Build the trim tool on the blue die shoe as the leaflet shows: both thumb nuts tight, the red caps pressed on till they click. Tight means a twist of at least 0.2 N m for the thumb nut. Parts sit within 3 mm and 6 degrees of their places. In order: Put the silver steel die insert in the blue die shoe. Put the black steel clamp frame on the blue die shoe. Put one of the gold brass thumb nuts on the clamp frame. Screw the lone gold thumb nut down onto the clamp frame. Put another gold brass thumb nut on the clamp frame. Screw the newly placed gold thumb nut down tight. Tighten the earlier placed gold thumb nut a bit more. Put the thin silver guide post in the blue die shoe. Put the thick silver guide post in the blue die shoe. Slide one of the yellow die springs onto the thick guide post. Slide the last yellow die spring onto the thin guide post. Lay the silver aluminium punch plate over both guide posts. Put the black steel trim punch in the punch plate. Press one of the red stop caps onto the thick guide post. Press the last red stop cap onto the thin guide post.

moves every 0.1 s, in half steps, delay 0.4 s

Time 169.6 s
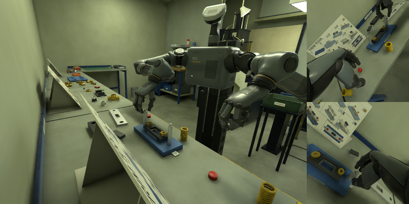C518 R490566421500600500417500444029t517524623i526570625m506570625r487540567e478525520 L566557365500600500598500519045t517484623i526422624m506422624r487460567e667538402

R415482594500478500500e520448624 L437526567501544501500
R415482591500478500500e529440613 L449522554501536501500
R415482591501478501500e538434593 L466516537501526501500
R417482589501480501500e543430581 L481508523499516501500
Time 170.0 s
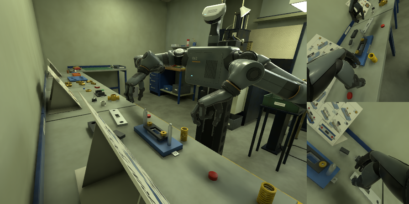C518 R476558436500600500425500433029t517524623i526570625m506570625r487540567e476517539 L549564383501600500598499480046t517484623i526422624m506422624r487460567e657541396

R424482580500482500500e541440561 L491504511
R434484567500484500500
R453490549500488500500 L500500500
R471496530500494500500
